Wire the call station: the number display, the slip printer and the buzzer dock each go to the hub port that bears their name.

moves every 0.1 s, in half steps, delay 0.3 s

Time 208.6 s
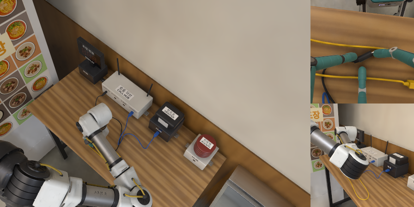C559 R465830379491599492455503589033t500482699i529516699m485509700e509770302

hold
hold
hold
R495498496500506500500
R494496492500510500500
hold
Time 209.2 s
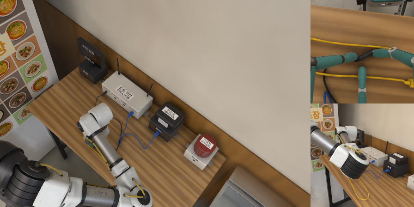C559 R465830379491599492455503589030t500482699i525514699m485509700e509770302

hold
hold
hold
R496500499
R494502500
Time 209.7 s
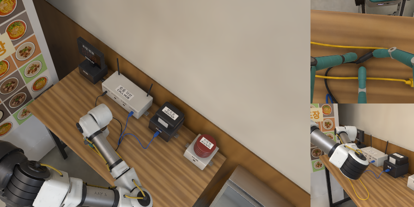C559 R464829378490599493458502591030t500482699i525514699m485509700e509770301

R491504501
R491506501
R492506499
R492504499i499500500
Ri498500500
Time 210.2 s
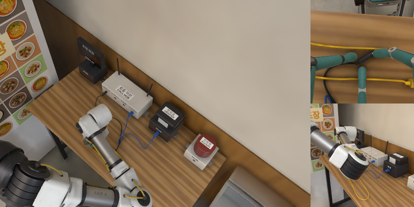C559 R464830378490599493458502591030t500482699i525514699m485509700e509770301

hold
Ri498499500
hold
Ri499499500m500501499
R498500499i500499500
R498500499505500497500
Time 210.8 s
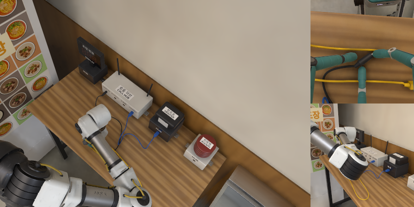C559 R463831378490599493459503591030t500482699i525515699m485508700e509771302

R497500497513500494500i501500500m500500501
R496500494515500492500
R496500494512500496500
Rm499499501
Ri499500500m499498500
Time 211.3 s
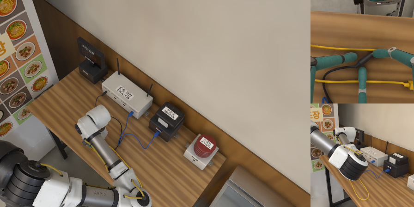C559 R463831378492600496459500591030t500482699i526514700m485509699e509771299

hold
Ri498500500m499498500
Rt500504500m503497500
Rt500505501m504497501
Rt500505500m504498501
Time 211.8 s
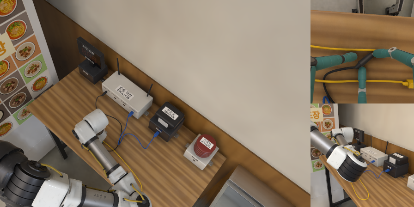C559 R463831378493600501458497591030t500482699i525515699m485509700e509770297

Rt500506500i500499500m505499501
Rt500507500m506499501
Rt500503500i500499501m506500501
Rm508499499
Rt500499499m507498499
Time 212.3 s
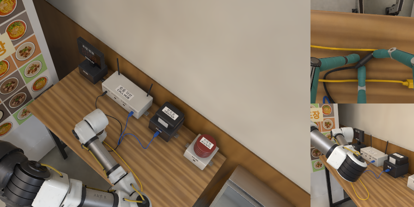C559 R463831378493600501458497591021t500490700i525514699m489506700e509770297

Rt500499499i499499499
hold
Ri499500498
hold
Ri499501499
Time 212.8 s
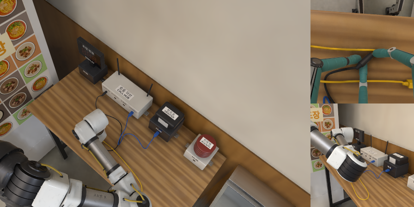C559 R463831378493600501458497591016t500491699i525514700m496505700e509770297

Rt500501501i499501501
Ri499501502
R498498499499500502500
R498498499501500509500i500499501
R502498501502500520500t500500499i501498500
